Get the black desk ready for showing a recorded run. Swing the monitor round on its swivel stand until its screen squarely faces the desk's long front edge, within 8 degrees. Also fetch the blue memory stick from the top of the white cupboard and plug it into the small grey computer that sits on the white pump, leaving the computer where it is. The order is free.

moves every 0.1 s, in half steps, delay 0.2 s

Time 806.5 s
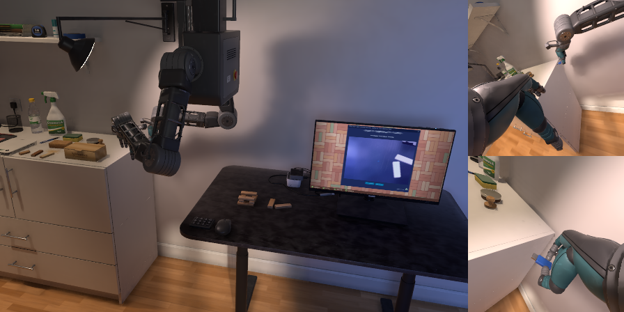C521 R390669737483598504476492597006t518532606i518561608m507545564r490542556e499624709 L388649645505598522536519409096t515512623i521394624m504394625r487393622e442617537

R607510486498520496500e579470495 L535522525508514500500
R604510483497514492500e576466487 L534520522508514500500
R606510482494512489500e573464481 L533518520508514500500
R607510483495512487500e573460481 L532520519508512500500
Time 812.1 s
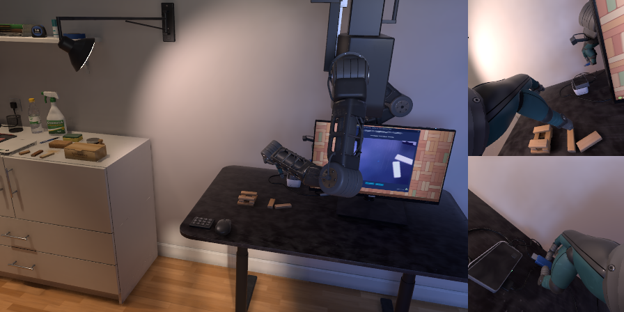C521 R603676692500600502513498599006t518532606i519561608m507546563r490543555e685594664 L546660625513593536512534407080t568470617i523376615m504373621r486383618e581618506

Lt484476484i501496495m501491492r498491493
Lt491493497i500502502m500499498
Lt497504507i501509509m500534518r501513509
Lt490511514i502522518m500589509r504560517
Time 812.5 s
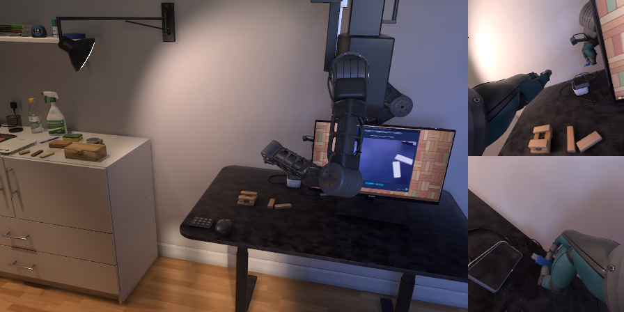C521 R603676692500600502513498599006t518532606i519561608m507546563r490543555e685594664 L546659625513593536512534407031t561400576i527357598m505350606r483361603e581618506

Lt482518516i502526518m501601464r506595487
Lt477516510m501565439r506580447
Lt484510504r503538445
Lt491504501i500506503
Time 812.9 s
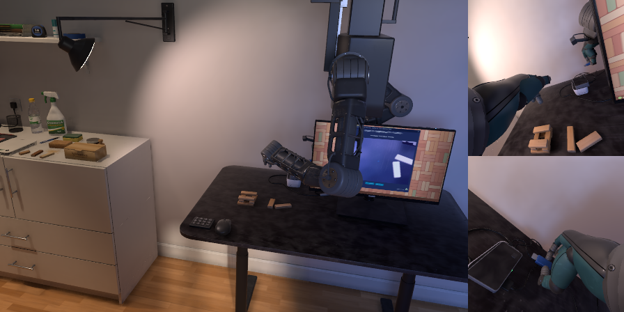C521 R603676692500600502513498599006t518532606i519561608m507546563r490543555e685594664 L546660625513593536512534407000t545413592i529382617m505455595r489446607e581618506

Lt498503501i500504502m500499496
Lt500503501r500499495
R500504500 L505504513500502500500r500498496
R499508501500500497500 L512512531500508500500t500501500
